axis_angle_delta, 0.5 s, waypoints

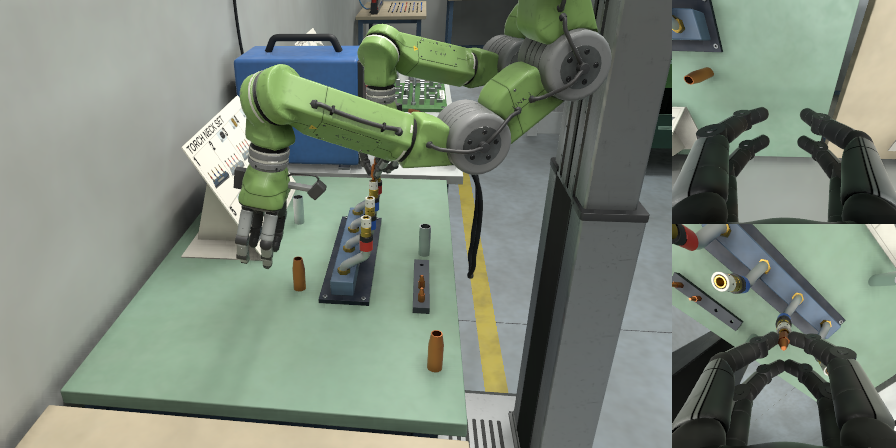R 302 -80 192, 0 0 -100, 67 -74 0, 8, tips 19 -12 146, 18 12 146, -18 6 146, -18 -5 146. L 469 305 199, 17 0 -99, 0 100 0, 34, tips 18 25 147, 18 -25 146, -18 -25 146, -18 25 146. Base. Camera 230 1089 652, 13 -88 -45, -99 -13 -3

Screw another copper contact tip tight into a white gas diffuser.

right position: 0.0 0.0 0.0; rotation: -0.31 0.90 0.30 0.4; gripper: 0.0; thumb: 0.0 0.8 -0.3; index: 0.1 -1.2 -0.4; middle: 0.0 -1.2 -0.6; ring: 0.0 1.2 -0.6
left position: 0.0 0.0 0.0; thumb: 0.0 0.0 0.0; index: 0.0 0.0 0.0; middle: 0.0 0.1 0.0; ring: 0.0 -0.1 0.0
base: 0.0 0.0 0.0
